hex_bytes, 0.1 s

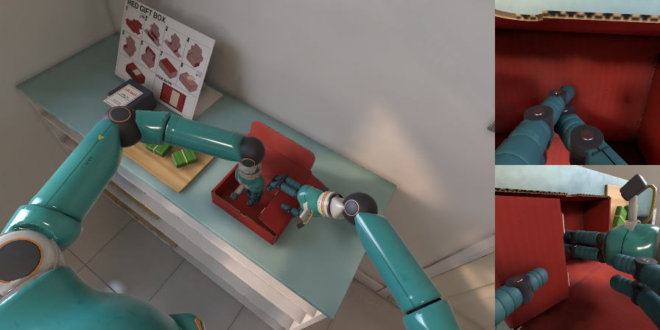R 131 701 379, -61 65 45, -52 -76 39, 61, tips 0 -38 140, 12 40 141, -12 40 141. L 57 797 427, 5 100 1, -80 4 59, 0, tips 0 -21 143, 12 -11 156, -12 -21 157. Base. Camera 1645, 5 82 56, 100 -7 0

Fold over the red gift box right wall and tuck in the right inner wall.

7FB7F078C8137FD7FA8128007F17FD800800800800800800800800800800800800FFF8007F37F3800800800800800800800800800
